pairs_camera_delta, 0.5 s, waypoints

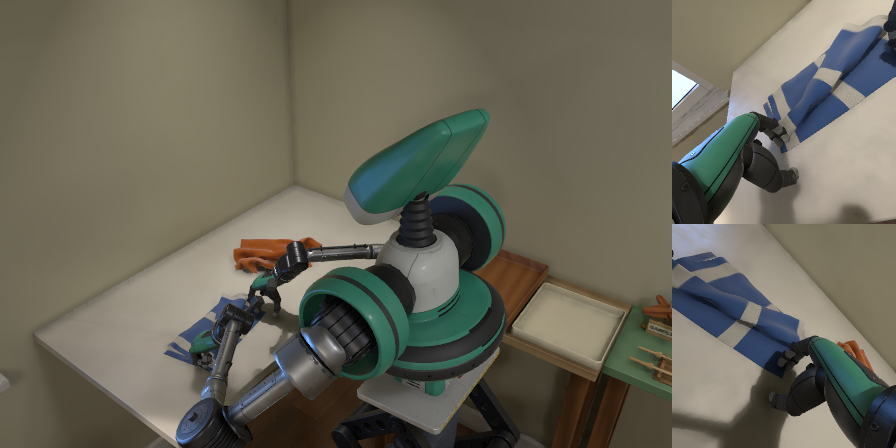R -195 240 1655, 3 87 50, -90 -19 39, 41, tips 15 18 125, 24 74 125, 6 75 125, -10 40 66, -22 40 59. L -298 351 1470, 3 87 50, 87 22 -44, 41, tips 15 -19 124, 24 -75 125, 6 -75 126, -10 -40 66, -21 -39 60. Base. Camera 1072, 0 -86 -51

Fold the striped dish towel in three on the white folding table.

R: position x=+34 y=+10 z=-16 rotation rx=-0.4 ry=+2.3 rz=+0.8 grip=-1 thumb thumb_x=+0 thumb_y=+0 thumb_z=+0 index index_x=-1 index_y=+0 index_z=+0 middle middle_x=+0 middle_y=+0 middle_z=+0 ring ring_x=+0 ring_y=+0 ring_z=+0 little little_x=+0 little_y=+0 little_z=+0 | L: position x=+21 y=+8 z=-10 rotation rx=+0.3 ry=+2.1 rz=+1.0 grip=-1 thumb thumb_x=+0 thumb_y=+0 thumb_z=+0 index index_x=+0 index_y=+1 index_z=+0 middle middle_x=+0 middle_y=+0 middle_z=+0 ring ring_x=+0 ring_y=+0 ring_z=+0 little little_x=+0 little_y=+0 little_z=-1 | base forward=+0 left=+0 turn_left=+0.0
